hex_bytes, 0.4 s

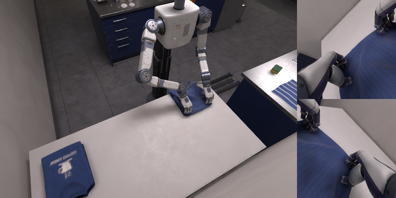R 320 1159 738, 0 100 0, 58 0 -82, 37, tips 15 21 124, 20 73 125, 4 73 125, -12 73 121, -28 76 110. L 493 1158 824, 0 100 0, -34 0 94, 37, tips 15 -21 124, 21 -73 126, 4 -73 125, -13 -73 122, -28 -76 109. Base. Camera 1183, 0 81 59, 100 0 0

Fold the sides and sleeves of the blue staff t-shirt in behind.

81D7108118008008009C880080080080D7F78008008008008007FE80F8008008008258EB8138008008009B380080080080C7FA8008007F380C800800800800800800800800800
